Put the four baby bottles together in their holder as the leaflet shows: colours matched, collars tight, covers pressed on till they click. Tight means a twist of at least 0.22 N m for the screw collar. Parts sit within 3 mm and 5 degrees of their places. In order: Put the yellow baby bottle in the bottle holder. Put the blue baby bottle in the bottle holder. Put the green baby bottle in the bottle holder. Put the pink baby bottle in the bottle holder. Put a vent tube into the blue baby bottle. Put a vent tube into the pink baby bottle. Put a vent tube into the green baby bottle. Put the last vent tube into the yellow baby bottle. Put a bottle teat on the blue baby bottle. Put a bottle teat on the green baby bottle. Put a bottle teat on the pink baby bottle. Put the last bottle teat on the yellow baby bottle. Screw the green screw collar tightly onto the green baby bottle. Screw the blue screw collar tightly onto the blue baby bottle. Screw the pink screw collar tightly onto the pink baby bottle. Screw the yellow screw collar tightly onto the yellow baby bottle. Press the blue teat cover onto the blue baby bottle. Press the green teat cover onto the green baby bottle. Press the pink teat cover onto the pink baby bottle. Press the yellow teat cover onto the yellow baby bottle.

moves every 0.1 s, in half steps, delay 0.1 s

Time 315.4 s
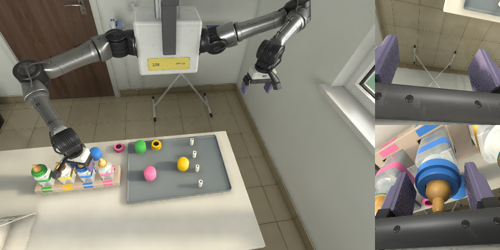C549 R403705362500600500400500505066e355638425 L584646425500600500401500485094e630589492

R499500498500384500500
R500500500500384500500e502498496
R501500502500384500500
R500498500500382500500
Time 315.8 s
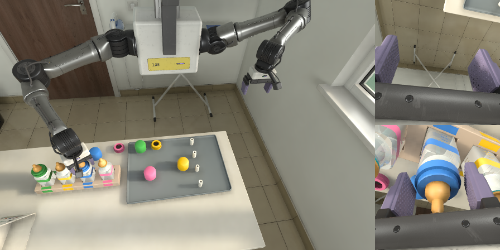C549 R403706362500600500429500430066e355637425 L584646425500600500401500485094e630589492

R500500500500382500500e498492501
R500500500500384500500
R500500500500384500500
R500500500500384500500
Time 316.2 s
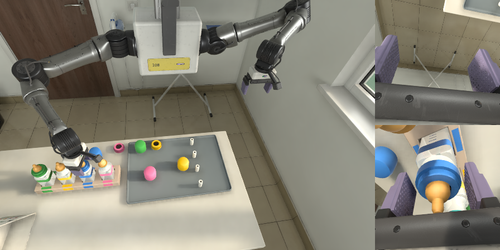C549 R403705362500600500505500400066e355636424 L584646425500600500401500485094e630590492

R500500500500384500500
R500500500500384500500e502494496
R500500500500384500500
R500500500500384500500
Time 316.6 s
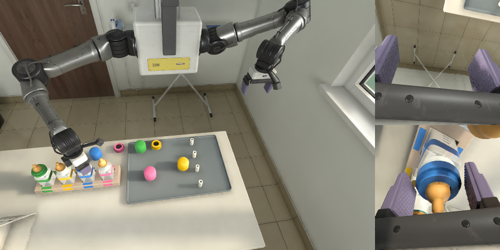C549 R403705362500600500577500437066e355636424 L584646425500600500401500485094e630590492

R500502500500394500500
R500500500500412500483
R500500500499446498500
R500500500499476498500
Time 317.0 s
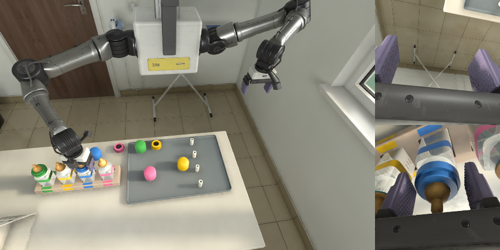C549 R402705362500600500600500501066e355636424 L584646425500600500401500485094e630590492

R500500500500494500500
hold
hold
hold
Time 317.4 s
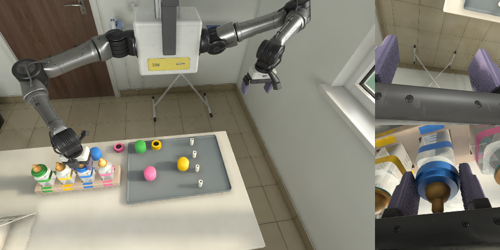C549 R402705362500600500600500506053e355636424 L584646425500600500401500485094e630590492

hold
R500500500500500500495
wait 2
R500500500500536500500e502494496
R502502499500574500500
R502502499500602500500
R500502500500614500500
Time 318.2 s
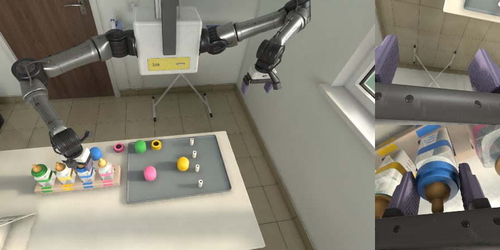C549 R403706362500600500598500481053e355636424 L584646425500600500401500485094e630589492

R500502500500620500500e500502500
R500502500500620500500
R498502501500620500500
R498502501500622500500e500500500
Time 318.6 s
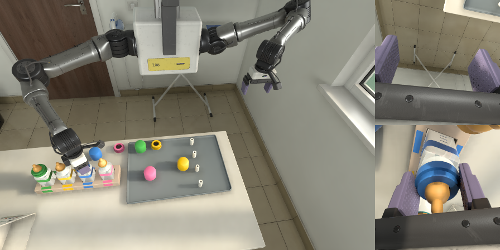C549 R403706362500600500552500415053e355636424 L584646425500600500401500485094e630590492

R498502501500622500500
R498502501501622502500
R498502501501622502500
R498502501502620499500e500500500
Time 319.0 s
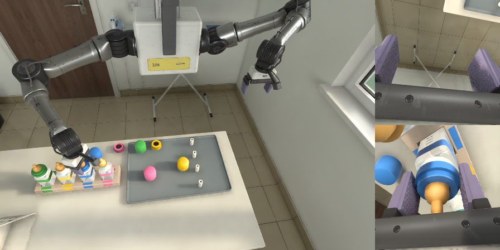C549 R403706362500600500469499405053e355637424 L584646425500600500401500485094e630589492

R498502501502620499500
R499502503500622500500
R502502503501622502500
R501502502500620500500e500500500
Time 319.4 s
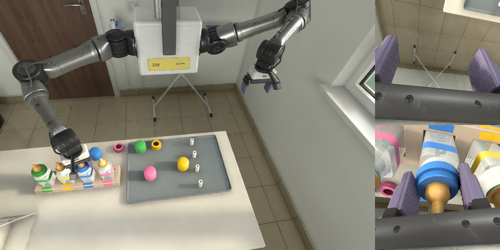C549 R403706362500600500407500462053e355638425 L584646425500600500401500485094e630589492

R499502503502620499500
R498502501500620500500
R501502502500622500500e500502500
R501502502500622500500
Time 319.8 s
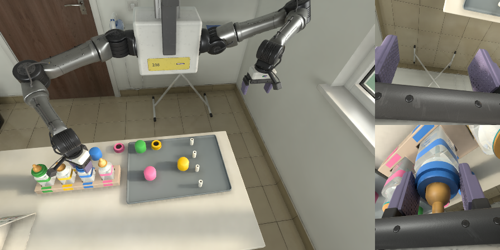C549 R403706362500600500411500546053e355638425 L584646425500600500401500485094e630589492

R501502502500620500500
R501502502502618499500e500500500
R501502502502610499500
R501502502502594499500
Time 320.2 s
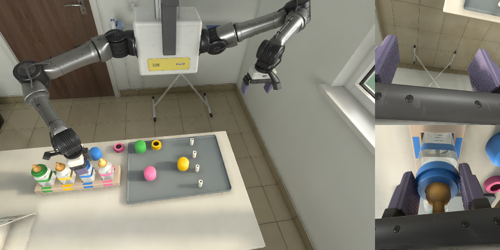C549 R402706362501600500476500597053e355639425 L584646425500600500401500485094e630590492

R500502500500560500500
R498500501500526500500
R498500501501508502493
hold
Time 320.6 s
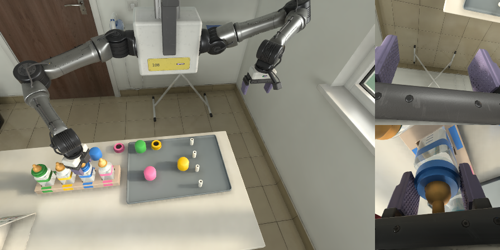C549 R403706362501600500519500598054e355639425 L584646425500600500401500485094e630590492

hold
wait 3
R501500502500502500514
R501500502500502500513
hold
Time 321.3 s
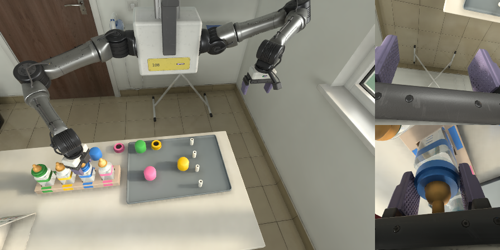C549 R402706362500600500520500598054e355639425 L584646425500600500401500485094e630590492

hold
hold
hold
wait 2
R500478500500498500506
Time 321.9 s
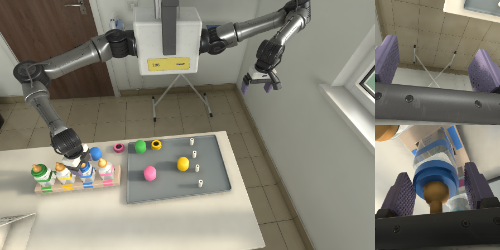C549 R403706362500600500521500598066e355639425 L584646425500600500401500485094e630590492

R500454500500490500500
R499438503500462500500
R502438508500432500500e494476506
R507450515500416500500e492478510
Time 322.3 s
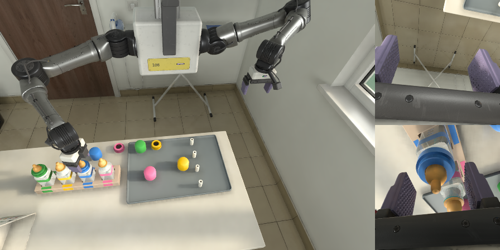C549 R403697362500600500503500600070e354637426 L584646425500600500401500485094e630590492

R509466523500414500500e494486509
R512486532502414499500e491496512
R515498540502414499500e489498516
R519514547500412500500e490500515
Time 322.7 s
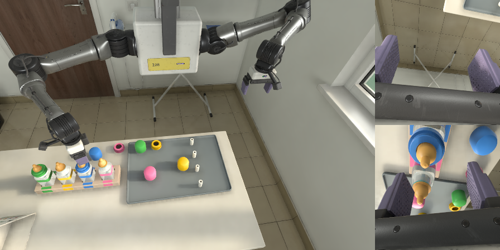C549 R405691368501600500444500583072e352633428 L584646425500600500401500485094e630589492

R524526551500412500500
R525538557500414500500
R526546562500414500500
R525550564500414500500
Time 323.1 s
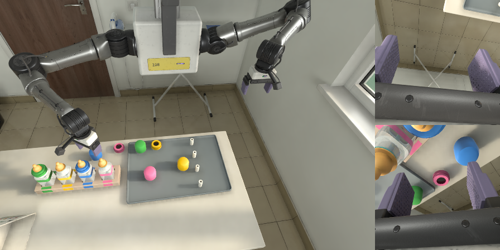C549 R410697379500600500406500535072e350634432 L584646425500600500401500485094e630589492

R525552564500412500500
R524550563500412500500
R523550561501414502500e499512503
R525552560500414500500e506508494
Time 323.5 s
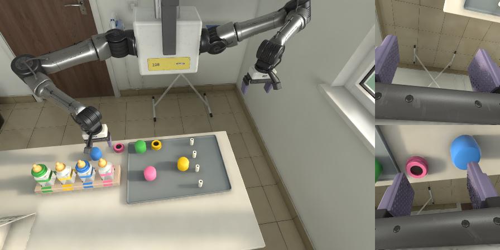C549 R415707392500600500404500472072e348638434 L584646425500600500401500485094e630589492

R528554558500414500500e506514491
R526556554502414499500
R521556550502416499500
R513548534500432500500
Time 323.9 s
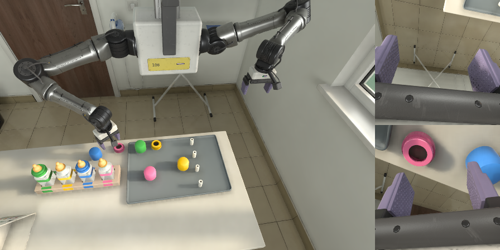C549 R420719404500600501438500422072e350641433 L584646425500600500401500485094e630590492

R506536522500452500500
R502518508500476500500
R499506503
hold
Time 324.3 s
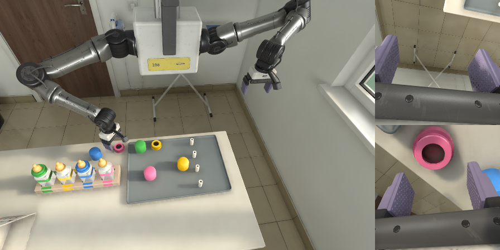C549 R421725408500600500464500407072e351644432 L584646425500600500401500485094e630590492

hold
R511510498
R522524494
R528536492
R524542493500500500477
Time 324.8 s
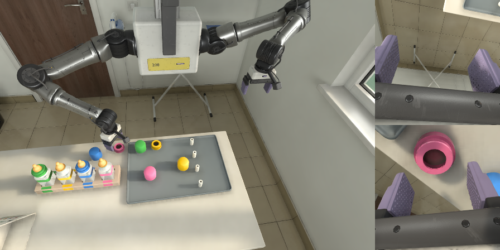C549 R423727408499600500463500407072e353646429 L584646425500600500401500485094e630590492

R514536496
R503524498
R499512498
hold
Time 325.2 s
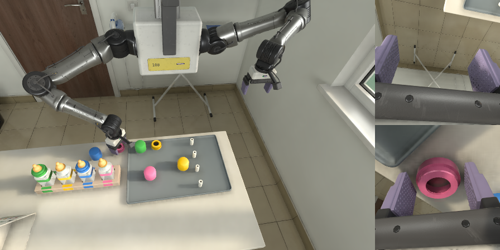C549 R426734407499600500463500407062e357650426 L584646425500600500401500485094e630590492

hold
hold
R500484500500500500494e497488499
R500468500e494480501
R500450500e491476505
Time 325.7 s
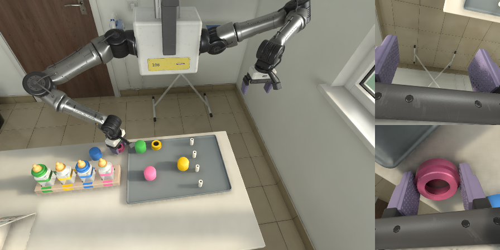C549 R426734407499600500463500407054e356650426 L584646425500600500401500485094e630590492

R500446500e489478509
R501456502e489482509
R501474502e495486503
R501488502
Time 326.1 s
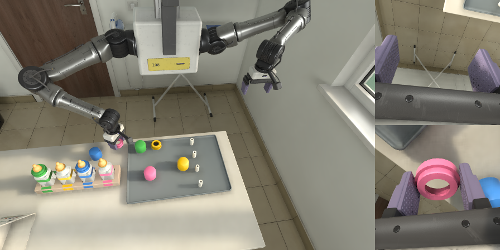C549 R426724407499600500463500407054e354645427 L584646425500600500401500485094e630589492

hold
hold
hold
R499480494500482500500
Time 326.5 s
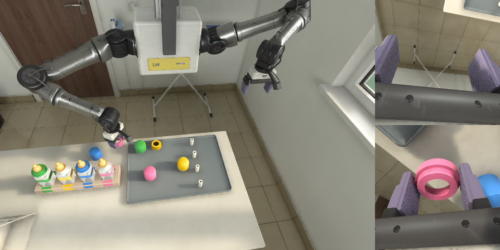C549 R427722407499600500463500407054e354644427 L584646425500600500401500485094e630589492

R498458485500462500500
R494434464500440500500
R494424443500426500500
R495420426500416500500
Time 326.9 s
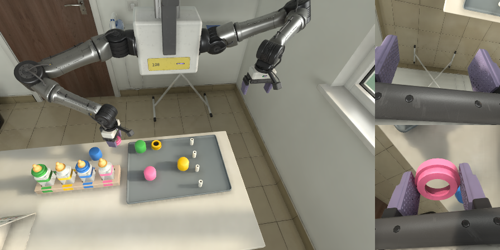C549 R426713402499600500494500400054e353640427 L584646425500600500401500485094e630589492

R495426419500412500500
R496428412500412500500
R492430409500412500500e517464474
R491436407500412500500e521464473
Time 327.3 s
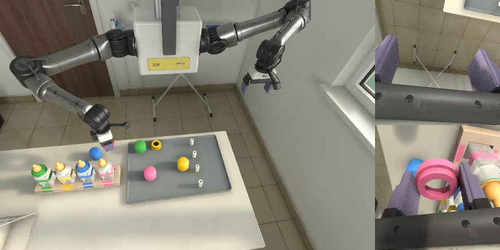C549 R425697385500600500553500415054e355633424 L584646425500600500401500485094e630589492

R492444414500412500500
R495466426498414501500
R497488441497418499500
R499510463500436500500
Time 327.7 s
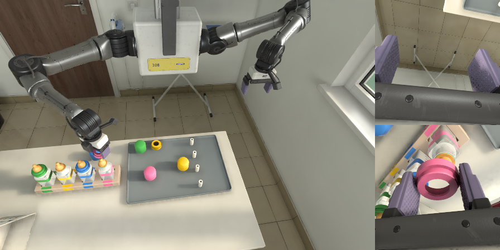C549 R423688368500600500592500462054e360628418 L584646425500600500401500485094e630590492

R500518484500458500500
R501516497500480500500
hold
hold
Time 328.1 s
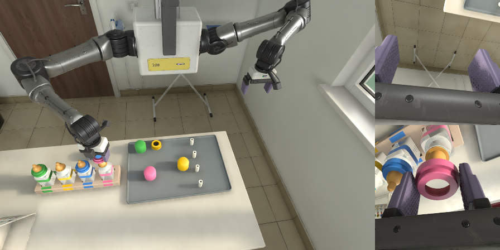C549 R423690365500600500599500487054e362629416 L584646425500600500401500485094e630590492

hold
R501522502
R499546503498498501500e502510496
R501560502
R502556499
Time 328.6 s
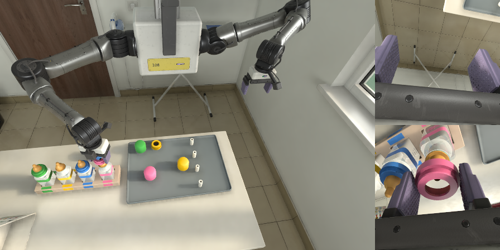C549 R423695365500600500599500488054e362630416 L584646425500600500401500485094e630590492

R502544499
R500528500
R500512500
hold
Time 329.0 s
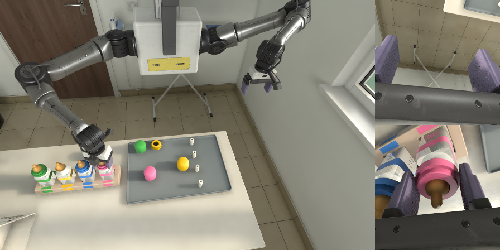C549 R423704365500600499599500488054e364634415 L584646425500600500401500485094e630590492

hold
R500504500500536500500
R500502500500572500500
R500504500500600500500e500500500
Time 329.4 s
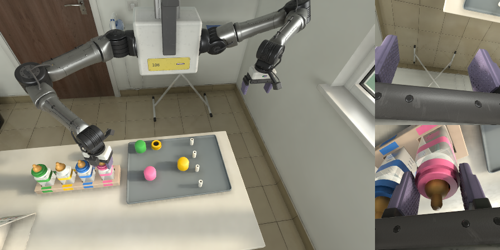C549 R423704365500600499598500480054e364634415 L584646425500600500401500485094e630590492

R500504500500612500500
R500504500500618500500
R500504500500618500500
R500504500500618500500e500504500
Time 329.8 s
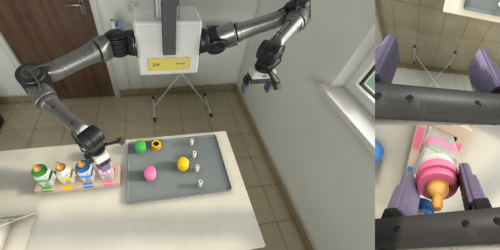C549 R424704365499600500558500418054e364635415 L584646425500600500401500485094e630589492

R500504500500620500500
R500504500500620500500
R500504500500618500500e500502500
R498504501500618500500
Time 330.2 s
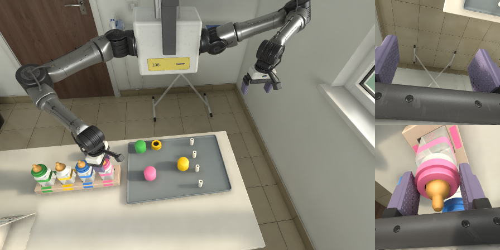C549 R424704365499600500477500403054e363636415 L584646425500600500401500485094e630590492

R498504501500618500500
R498504501500620500500e500502500
R500504500500620500500
R500504500500620500500
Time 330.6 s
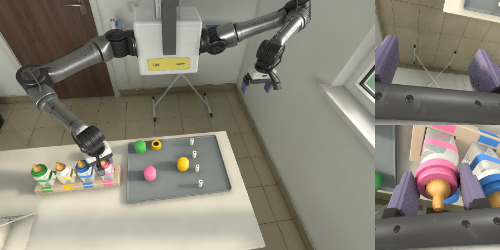C549 R424704364500600501413500452054e363636415 L584646425500600500401500485094e630590492

R498502501498618501500
R498502501500618500500
R497502499500618500500e502502499
R499502498500620500500
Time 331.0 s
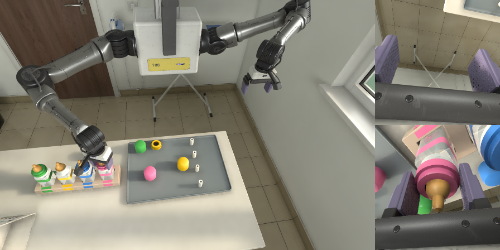C549 R424704364500600501406500533054e363638415 L584646425500600500401500485094e630590492

R499504498500620500500
R499504498500618500500e502504499
R499504498500616500500
R499504498498606501500
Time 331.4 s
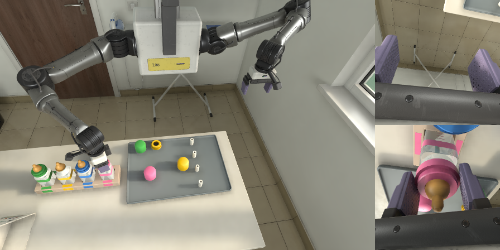C549 R423705364501600501462500593054e363638416 L584646425500600500401500485094e630589492

R498504501498590501500
R497504499498554501500
hold
R497504499500504500500
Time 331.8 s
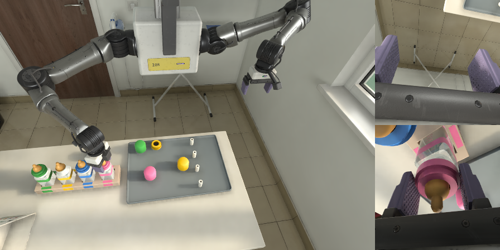C549 R423705364501600500523500597054e363639416 L584646425500600500401500485094e630589492

hold
R497504499500500500514
R497504499498498501512
hold
